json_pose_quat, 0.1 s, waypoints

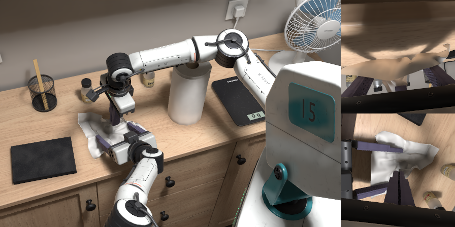R 585 -234 919, 11 -8 -99, 81 -57 13, 2. L 583 -233 857, 71 -50 -50, 58 81 0, 100. Camera 176 516 1962, 19 -62 -76, -92 -39 9
{"right": {"position": [0.585, -0.234, 0.919], "rotation": [0.060, 0.887, 0.458, 0.031], "gripper": 0.002}, "left": {"position": [0.583, -0.233, 0.857], "rotation": [0.477, 0.264, 0.824, -0.153], "gripper": 0.100}}

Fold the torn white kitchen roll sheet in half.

{"right": {"position": [0.580, -0.231, 0.935], "rotation": [0.058, 0.887, 0.457, 0.033], "gripper": 0.000}, "left": {"rotation": [0.475, 0.269, 0.823, -0.156]}}
